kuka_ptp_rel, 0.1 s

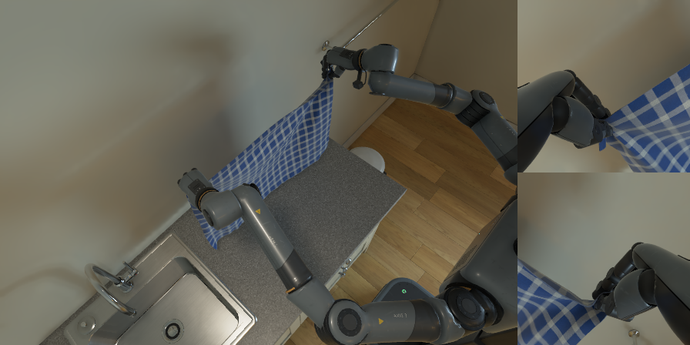R joints 82 47 -46 81 47 -72 43, 767 -146 1403, 37 2 -93, 93 6 37, 0, tips 14 40 123, 24 49 124, 6 51 126, -13 48 121. L joints 96 76 -76 67 92 -47 13, 770 415 1404, 37 -3 -93, -93 5 -37, 0, tips 15 -41 123, 24 -50 125, 6 -50 125, -13 -47 121. Torso joints 782. Camera 250 567 2276, 42 -30 -86, -71 -70 -11

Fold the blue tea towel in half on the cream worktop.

R: PTP_REL {A1 -0.02, A2 0.00, A3 0.01, A4 -0.09, A5 0.03, A6 0.07, A7 -0.06}
L: PTP_REL {A1 0.03, A2 -0.11, A3 -0.02, A4 -0.08, A5 -0.04, A6 -0.01, A7 0.02}
